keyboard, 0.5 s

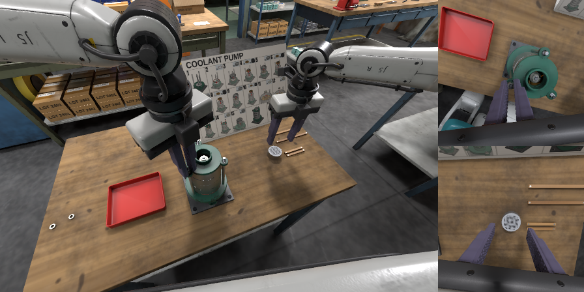R 207 418 377, 0 100 0, 98 0 21, 64. L -72 323 203, 0 100 0, 72 0 70, 12. Base. Head -7 50. Camera 512, 0 77 64, 100 0 0

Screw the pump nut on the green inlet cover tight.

L> a1 w1 e58 x3
